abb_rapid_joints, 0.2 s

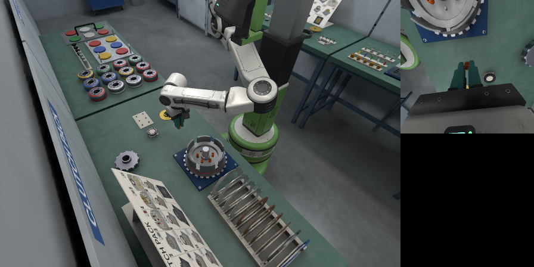R joints -76 77 109 126 -68 -83 33, 623 58 1004, 0 0 -100, 100 6 0, 12. Torso joints 576. Base. Camera 943 669 1721, -39 -53 -75, -81 58 1
MoveAbsJ [-75.5,77.1,108.7,125.8,-68.5,-82.7,33.0], vmax, fine, tool0;
g_MoveTo 11.8;
Set_torso [576.0];
Set_base [0.0,0.0,0.0];

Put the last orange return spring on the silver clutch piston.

MoveAbsJ [-84.4,80.8,110.2,126.1,-70.3,-79.8,43.0], vmax, fine, tool0;
g_MoveTo 0.0;
Set_base [0.1,-0.1,0.0];
